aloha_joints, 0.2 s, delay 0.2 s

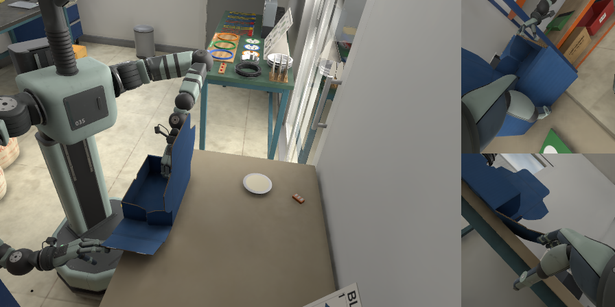R joints 74 64 41 93 -65 -22 -99, 481 -235 814, 57 62 -53, 36 39 85, 81, tips 13 -11 103, 18 86 105, 3 88 105, -11 90 103. L joints 112 57 56 133 33 8 -83, 385 118 833, 1 -2 -100, -48 88 -2, 18, tips 13 -23 105, 17 -55 104, 3 -53 104, -10 -50 102. Torso joints 655. Base. Camera 1037 -448 1628, -44 65 -62, 78 61 9
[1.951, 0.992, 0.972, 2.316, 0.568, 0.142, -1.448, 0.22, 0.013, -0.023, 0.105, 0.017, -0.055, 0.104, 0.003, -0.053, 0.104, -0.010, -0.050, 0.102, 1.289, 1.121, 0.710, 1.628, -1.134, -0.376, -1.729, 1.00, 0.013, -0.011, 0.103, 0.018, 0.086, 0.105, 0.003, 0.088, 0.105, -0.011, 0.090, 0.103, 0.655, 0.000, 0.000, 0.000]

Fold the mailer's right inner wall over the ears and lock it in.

[1.936, 0.980, 0.962, 2.307, 0.571, 0.150, -1.454, 0.04, 0.013, -0.031, 0.103, 0.017, -0.052, 0.104, 0.003, -0.053, 0.104, -0.010, -0.050, 0.102, 1.704, 1.204, 0.599, 1.770, -0.788, -0.582, -1.691, 1.00, 0.013, -0.011, 0.103, 0.018, 0.089, 0.104, 0.003, 0.089, 0.105, -0.011, 0.090, 0.103, 0.654, 0.000, 0.000, 0.000]
